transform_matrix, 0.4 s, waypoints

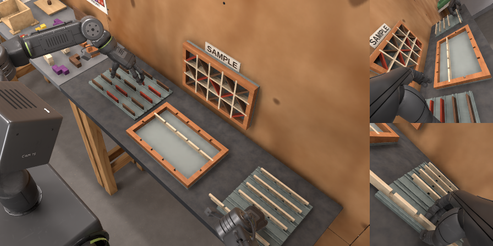R 460 -259 24, 0 1 -100, 100 1 0, 17, tips 13 24 104, 19 53 105, 5 54 106, -9 33 55, -17 33 50. L 528 329 143, 0 0 -100, -50 86 0, 81, tips 13 11 103, 20 -89 104, 6 -90 105, -8 -33 56, -18 -33 50. Base. Camera 41 -435 995, 45 45 -78, 71 -70 0
right matrix: -0.011 1.000 0.001 0.460 1.000 0.011 0.005 -0.259 0.005 0.001 -1.000 0.024; gripper: 0.017; thumb: 0.013 0.024 0.104; index: 0.019 0.053 0.105; middle: 0.005 0.054 0.106; ring: -0.009 0.033 0.055; little: -0.017 0.033 0.050
left matrix: -0.864 -0.503 0.001 0.528 -0.503 0.864 -0.001 0.329 0.000 -0.002 -1.000 0.143; gripper: 0.081; thumb: 0.013 0.011 0.103; index: 0.020 -0.089 0.104; middle: 0.006 -0.090 0.105; ring: -0.008 -0.033 0.056; little: -0.018 -0.033 0.050
base: 0.000 0.000 0.000

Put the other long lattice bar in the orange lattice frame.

right matrix: -0.011 1.000 -0.007 0.460 1.000 0.010 -0.004 -0.259 -0.004 -0.007 -1.000 0.024; gripper: 0.003; thumb: 0.014 0.033 0.104; index: 0.018 0.047 0.103; middle: 0.004 0.047 0.102; little: -0.018 0.033 0.050
left matrix: -0.868 -0.496 -0.003 0.528 -0.496 0.868 -0.007 0.329 0.006 -0.004 -1.000 0.143; thumb: 0.013 0.010 0.103; index: 0.019 -0.089 0.104
